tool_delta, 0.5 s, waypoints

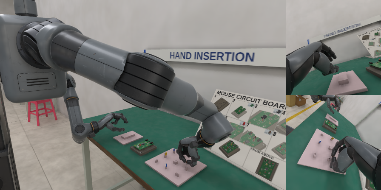R 170 423 625, -4 100 4, -42 -5 90, 0, tips 17 36 107, 24 53 109, 6 44 70, -13 41 62. L -104 384 903, 83 48 27, -32 82 -48, 26, tips 17 -26 124, 25 -68 125, 6 -68 124, -13 -41 66. Base. Camera 460, 0 24 97, 100 0 0

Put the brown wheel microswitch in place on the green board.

R511541499501500500500t500501500i500498500m500500501r500500501 L500500500500501501500t500499499i500500500m500500500r500500500 B500500500
